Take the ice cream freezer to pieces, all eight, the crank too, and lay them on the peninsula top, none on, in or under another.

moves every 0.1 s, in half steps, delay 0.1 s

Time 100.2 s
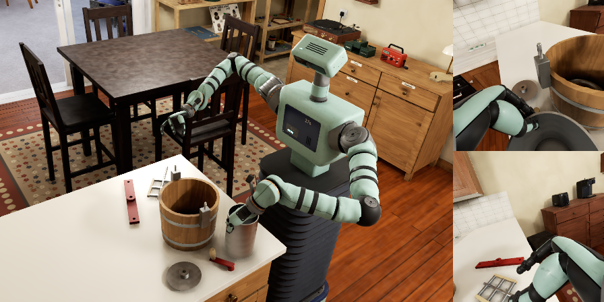C535 R464739623507550414400502494047t508501604i519537604m503584606e529692716 L523743494484588545575481563000t512467604i517458605m501455604e621709478

Lt501501499i500498499m500497499
Lt501502500i500498500m499497500
Lt501508500i500489500m500492501
Lt501513500i500484500m500487501
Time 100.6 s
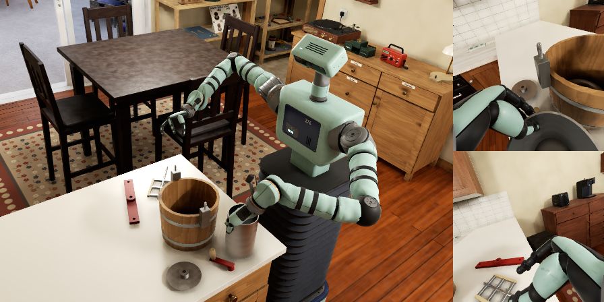C535 R464739623507550414400502494047t508501604i519537604m503584606e529692716 L523743494484588545575481563003t512469604i517455605m500452604e621709478

Lt501517500i500481500m502483501
L502494501t500518500i500481500m501481500
L502474501t500514500m502487500
L504452501m502493500
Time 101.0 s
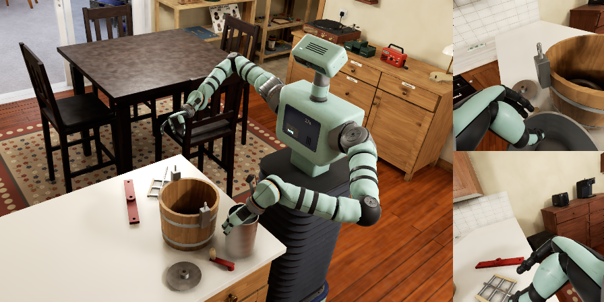C535 R464739623507550414400502494047t508501604i519537604m503584606e529692716 L523743494484588545575481563038t513485604i518436605m501435605e621709478

L510438497500498503500i500497500
L518432494499496507500
L539430489502494517500
L558428484503490525500
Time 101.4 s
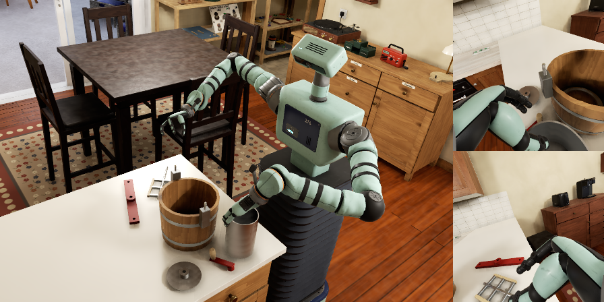C535 R464739623507550414400502494047t508501604i519537604m503584606e529692716 L525729493479587544574484565053t513494604i518428605m503428605e627701476

L567430479504486531500e597482499
L564434479504486531500
L549448485502490524500
L532464492502494517500
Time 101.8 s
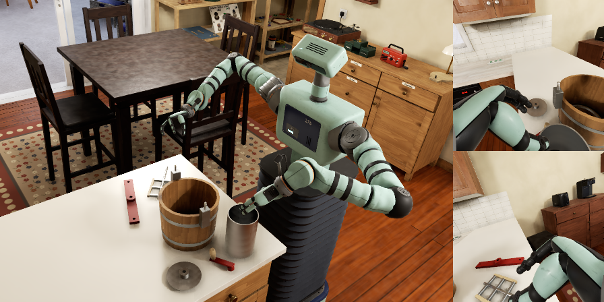C535 R464739623507550414400502494047t508501604i519537604m503584606e529692716 L537715489459580543570498571053t513494604i518428605m503428605e643697476

L514480495
L504492498
hold
hold
